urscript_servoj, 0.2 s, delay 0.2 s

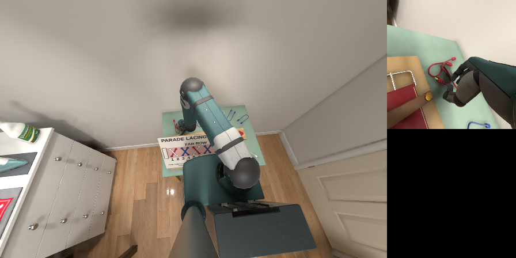R joints -24 73 108 -38 -9, 498 201 17, 5 -8 -100, 86 51 0, 3, tips 17 33 106, 18 60 108, 6 43 74. Torso joints 833. Base. Head -6 63. Camera 3 167 965, 45 -4 -89, -10 -100 0
servoj([-0.4106, 1.2726, 1.8795, -0.6609, -0.1551])
rq_move(246)
set_thumb([0.017, 0.033, 0.106])
set_index([0.018, 0.060, 0.108])
set_middle([0.006, 0.043, 0.074])
set_torso([0.833])
set_base([0.000, 0.000, 0.0000])
set_head([-0.0984, 1.1008])

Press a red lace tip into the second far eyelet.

servoj([-0.4170, 1.3381, 1.8265, -0.6733, -0.1573])
rq_move(255)
set_thumb([0.017, 0.031, 0.106])
set_index([0.018, 0.053, 0.108])
set_middle([0.006, 0.044, 0.074])
set_base([0.000, 0.000, -0.0002])
